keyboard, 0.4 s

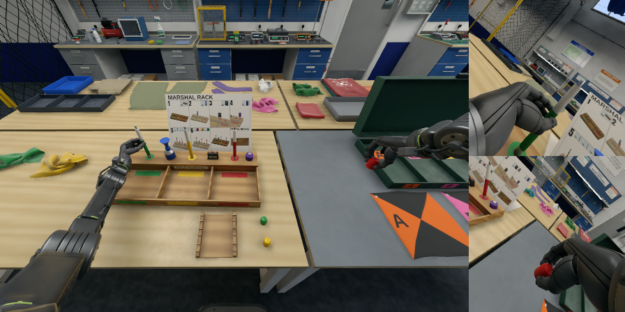R 398 362 333, 0 100 0, -4 0 100, 18, tips 13 24 104, 20 54 105, 5 54 105, -9 36 47, -19 35 43. L -407 491 573, 63 4 77, 76 14 -63, 9, tips 13 -28 104, 19 -50 105, 3 -49 105, -10 -48 103, -23 -47 92. Base. Head 0 45. Camera 639, 0 71 71, 100 0 0

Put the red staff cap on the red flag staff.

R> x15 thumb 1 0 0 L> z5 thumb 2 15 5 index 1 -10 3 middle 0 -6 2 ring 0 -5 1 little 0 -2 0
